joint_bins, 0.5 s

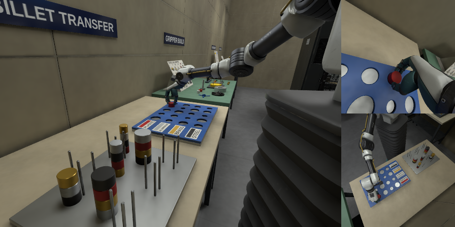R joints 11 57 50 49 -42 13, 358 -758 38, 0 0 -100, 74 -68 -1, 32, tips 15 24 124, 23 71 125, 6 70 125, -10 43 56, -22 42 51. Torso joints 457. Base. Camera 368 284 339, 0 -94 -34, -100 -1 3

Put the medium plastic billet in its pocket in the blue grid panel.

138 123 115 126 131 117 45 128 128 128 128 128 128 128 128 128 128 128 128 128 128 128 128 128 128 128
